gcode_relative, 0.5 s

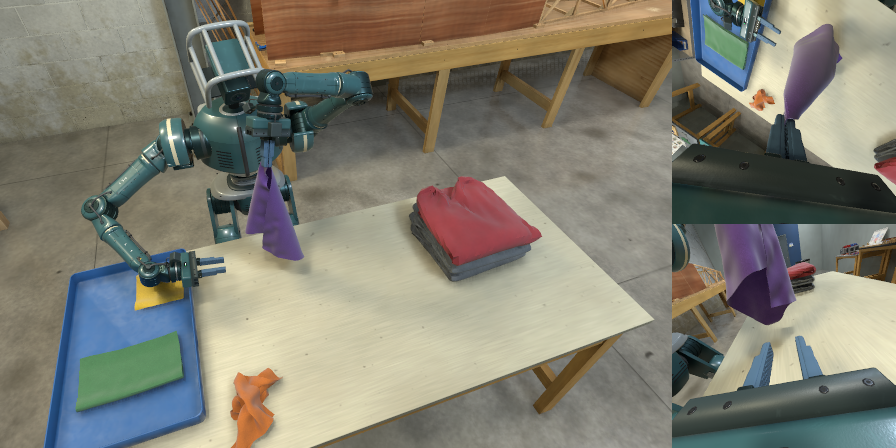R 419 -143 933, -4 98 -17, 100 4 0, 32. L 401 50 1282, 35 -22 -91, -27 91 -32, 2. Base. Camera 1326 -28 1938, -68 20 -70, 29 96 0

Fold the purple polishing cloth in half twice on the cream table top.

T2 G91 G1 X-0.4 Y-4.7 Z2.2 A8.2 B-4.5 C-16.6 S0.0
